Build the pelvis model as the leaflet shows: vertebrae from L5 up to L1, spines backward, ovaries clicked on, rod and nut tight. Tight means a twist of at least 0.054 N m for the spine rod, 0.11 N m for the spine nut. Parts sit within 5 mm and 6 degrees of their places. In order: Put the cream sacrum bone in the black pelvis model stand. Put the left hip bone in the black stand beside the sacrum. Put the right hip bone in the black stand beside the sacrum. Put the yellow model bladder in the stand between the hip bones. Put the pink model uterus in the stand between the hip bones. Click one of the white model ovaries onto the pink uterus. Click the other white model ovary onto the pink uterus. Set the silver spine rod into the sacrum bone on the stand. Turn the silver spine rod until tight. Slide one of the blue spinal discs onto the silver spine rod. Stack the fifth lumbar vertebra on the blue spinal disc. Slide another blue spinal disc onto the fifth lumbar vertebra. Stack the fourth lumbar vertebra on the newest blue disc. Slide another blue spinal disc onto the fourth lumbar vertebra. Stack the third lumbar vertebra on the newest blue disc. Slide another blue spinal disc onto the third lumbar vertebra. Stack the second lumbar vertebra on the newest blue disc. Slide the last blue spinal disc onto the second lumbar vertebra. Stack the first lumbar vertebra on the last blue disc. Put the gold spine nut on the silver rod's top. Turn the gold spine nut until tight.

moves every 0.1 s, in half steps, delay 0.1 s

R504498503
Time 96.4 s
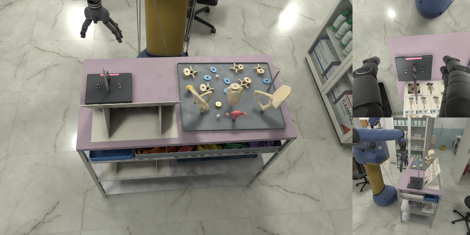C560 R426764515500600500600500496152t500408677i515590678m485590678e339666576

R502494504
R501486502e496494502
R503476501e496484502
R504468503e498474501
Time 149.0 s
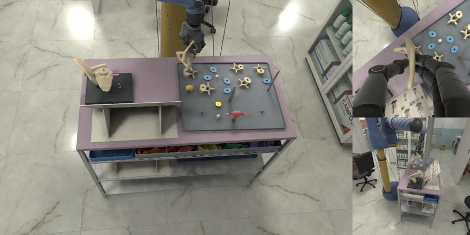C560 R533760500505597526582511444008t500485676i515515678m485515678e428654484

R480496501500498504500
R485496501
R483496502
R478496505499500503500
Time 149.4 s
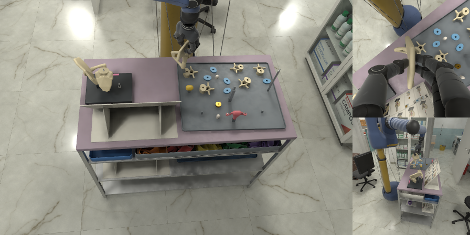C560 R528760500503597526583512445008t500485676i515515678m485515678e422658491

R478496505
R480496506501500502500
R482496505
R481496503
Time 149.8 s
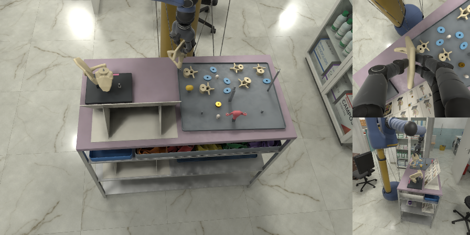C560 R523760501502597526583513445008t500485676i515515678m485515678e419660493

R481496503t500520491
R477496503499500503500
R474494502
R471492502
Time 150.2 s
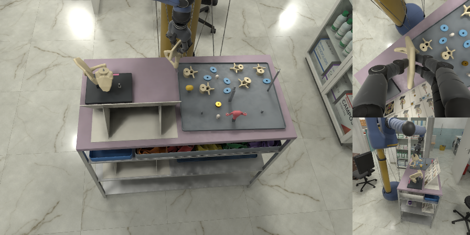C560 R518760500501597526582514445008t500485676i515515678m485515678e415659498

R470494500501498502500
R470494500
R471494502499500503500
R473494501499500503500
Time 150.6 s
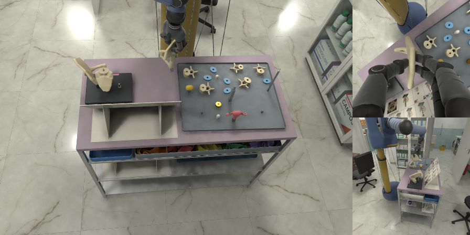C560 R511759500500597526583515446008t500485676i515515678m485515678e411656503

R463494499500500504500e483466527
R444494496501500506500e476458535
R425494495501498506500e467448549
R410492489502498508500e467446554
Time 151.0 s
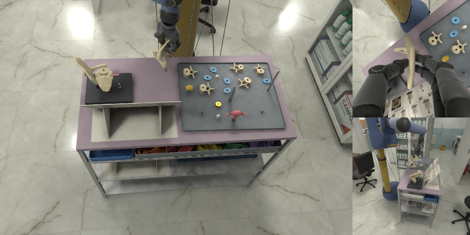C560 R501759498497596527583517446008t500485676i515515678m485515678e406649510

R415492484500498509500e480446540
R416490479501498511500e486452533
R418488473502498512500e494446519
R419494471502498512500e501450511
